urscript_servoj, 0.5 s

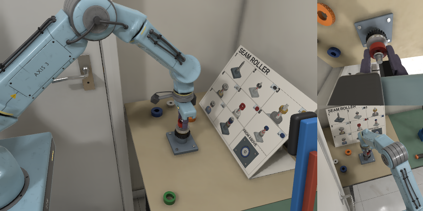R joints -15 48 -2 87 -12 53 -2, 628 141 105, 0 0 -100, 0 -100 0, 34. Torso joints 542. Base. Camera 384 -504 668, 20 78 -60, 97 -24 0
servoj([-0.2682, 0.8373, -0.0400, 1.5122, -0.2065, 0.9214, -0.0297])
rq_move(135)
set_torso([0.542])
set_base([0.000, 0.000, 0.0000])

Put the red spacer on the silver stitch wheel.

servoj([-0.2673, 0.8565, -0.0392, 1.5106, -0.2011, 0.9047, -0.0238])
rq_move(255)
set_base([0.000, 0.000, -0.0001])
